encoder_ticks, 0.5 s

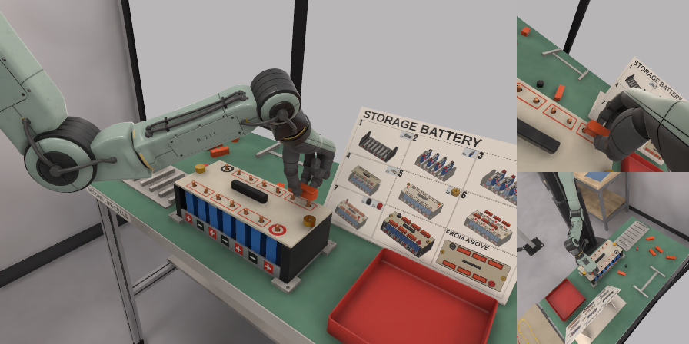R joints 36 16 95 22 -81 -36, 591 -262 1011, 0 -1 -100, 100 4 0, 16, tips 20 41 147, 30 75 149, 7 76 148, -13 51 67. Torso joints 821. Base. Camera 70 -658 1414, 61 62 -49, 72 -69 2
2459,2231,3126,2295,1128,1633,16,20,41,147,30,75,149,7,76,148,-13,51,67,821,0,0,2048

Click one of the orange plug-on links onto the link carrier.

2462,2240,3101,2326,1125,1591,1,23,70,134,28,57,143,8,62,142,-13,51,67,821,0,0,2048
